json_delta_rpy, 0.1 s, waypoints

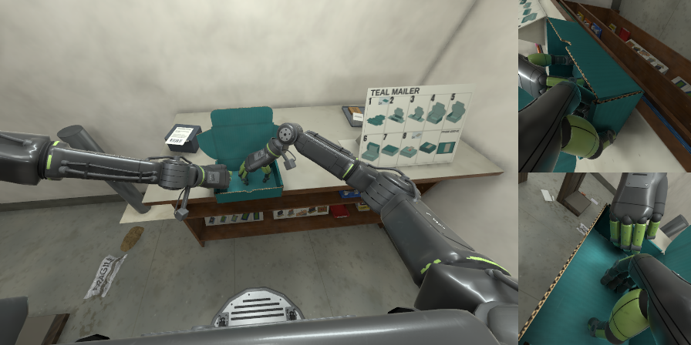R 506 -21 837, 0 1 -100, -4 100 1, 52, tips 15 15 123, 21 82 125, 4 82 125, -13 83 122, -28 85 109. L 500 119 851, 62 19 -76, -5 98 20, 4, tips 16 -38 123, 22 -58 123, 4 -56 124, -13 -68 122, -18 -35 87. Base. Head -4 49. Camera 96 -4 1350, 66 -5 -75, -7 -100 0

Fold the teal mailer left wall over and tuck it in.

{"right": {"position": {"x": -1.2, "y": -3.4, "z": -11.5}, "rotation": {"roll": -0.5, "pitch": 0.4, "yaw": 0.1}, "grip": 0.57, "thumb": {"thumb_x": 0.6, "thumb_y": -3.2, "thumb_z": 0.5}, "index": {"index_x": 0.4, "index_y": 0.5, "index_z": 0.3}, "middle": {"middle_x": 0.0, "middle_y": -0.3, "middle_z": 0.1}, "ring": {"ring_x": 0.0, "ring_y": 0.1, "ring_z": 0.0}, "little": {"little_x": 0.1, "little_y": -0.4, "little_z": -0.1}}, "left": {"position": {"x": -0.2, "y": -0.4, "z": -13.3}, "rotation": {"roll": 1.7, "pitch": 0.8, "yaw": -0.1}, "grip": 0.00, "thumb": {"thumb_x": 4.5, "thumb_y": -26.2, "thumb_z": -11.6}, "index": {"index_x": -0.5, "index_y": 5.8, "index_z": -1.9}, "middle": {"middle_x": 0.7, "middle_y": 9.2, "middle_z": -4.2}, "ring": {"ring_x": 0.0, "ring_y": 0.1, "ring_z": 0.0}, "little": {"little_x": -0.8, "little_y": -0.2, "little_z": -0.3}}, "base": {"forward": 0.5, "left": 0.0, "turn_left": 0.0}, "head": {"pan": -0.5, "tilt": -0.1}}
